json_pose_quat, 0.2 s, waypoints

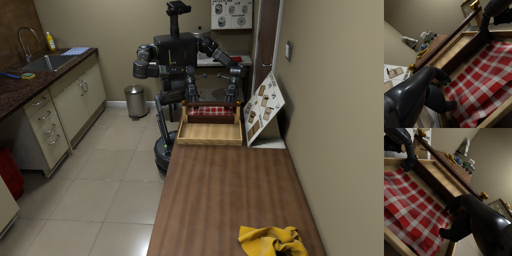R 499 -25 66, 18 -4 -98, 96 -20 18, 47, tips 15 16 124, 24 78 125, 6 78 125, -10 40 66, -21 39 59. L 582 162 66, 14 -11 -98, -78 59 -18, 47, tips 14 -16 124, 24 -78 125, 6 -78 125, -10 -41 66, -21 -39 59. Base. Camera 1888 -481 833, -81 25 -54, 32 95 -4
{"right": {"position": [0.499, -0.025, 0.066], "rotation": [0.070, 0.772, 0.629, 0.057], "gripper": 0.047, "thumb": [0.015, 0.016, 0.124], "index": [0.024, 0.078, 0.125], "middle": [0.006, 0.078, 0.125], "ring": [-0.010, 0.040, 0.066], "little": [-0.021, 0.039, 0.059]}, "left": {"position": [0.582, 0.162, 0.066], "rotation": [0.040, -0.443, 0.892, -0.083], "gripper": 0.047, "thumb": [0.014, -0.016, 0.124], "index": [0.024, -0.078, 0.125], "middle": [0.006, -0.078, 0.125], "ring": [-0.010, -0.041, 0.066], "little": [-0.021, -0.039, 0.059]}, "base": [0.000, 0.000, 0.000]}

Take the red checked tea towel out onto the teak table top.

{"right": {"position": [0.497, -0.023, 0.061], "rotation": [0.071, 0.772, 0.629, 0.059], "gripper": 0.050, "thumb": [0.015, 0.015, 0.124], "index": [0.024, 0.079, 0.125], "middle": [0.006, 0.079, 0.125], "little": [-0.022, 0.039, 0.060]}, "left": {"position": [0.580, 0.163, 0.059], "rotation": [0.041, -0.441, 0.892, -0.086], "gripper": 0.050, "thumb": [0.015, -0.015, 0.124], "index": [0.024, -0.079, 0.126], "middle": [0.006, -0.079, 0.125], "ring": [-0.010, -0.041, 0.065], "little": [-0.021, -0.039, 0.058]}}
